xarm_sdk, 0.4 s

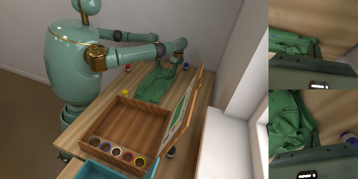R 681 -194 16, -7 -2 -100, 96 29 -7, 4. L 624 -84 18, 12 -37 -92, 89 45 -7, 5. Base. Camera -80 -955 672, 38 68 -63, 88 -48 1
right.set_servo_cartesian([681.0, -194.2, 15.7, -176.1, -0.1, 106.7])
right.set_gripper_position(33)
left.set_servo_cartesian([623.9, -84.0, 18.1, -175.9, 22.6, 118.4])
left.set_gripper_position(35)
base.move(0.0, 0.0, 0.0)

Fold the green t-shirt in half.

right.set_servo_cartesian([681.3, -195.1, 26.8, -176.1, 0.0, 106.9])
right.set_gripper_position(0)
left.set_servo_cartesian([624.7, -84.1, 29.4, -175.9, 22.3, 118.4])
left.set_gripper_position(46)
